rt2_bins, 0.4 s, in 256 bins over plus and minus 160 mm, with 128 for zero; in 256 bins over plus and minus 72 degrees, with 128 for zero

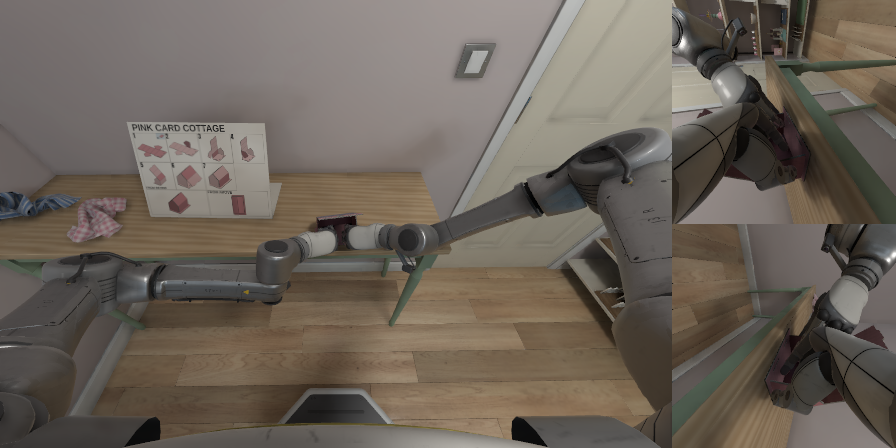R 600 -58 21, 76 11 -64, -15 99 0, 14, tips 15 29 134, 16 72 135, 7 47 80, -11 44 71. L 584 42 33, 81 9 -58, -11 99 0, 14, tips 15 -29 134, 17 -71 135, 7 -47 80, -11 -43 71. Base. Head 0 49. Camera 135 0 607, 66 0 -75, 0 -100 0

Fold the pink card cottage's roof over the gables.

0 101 114 152 135 138 124 218 128 127 128 128 129 128 128 128 128 128 128 128 89 133 151 117 129 115 199 128 133 128 128 122 128 128 128 128 128 128 128 128 128 128 128 128
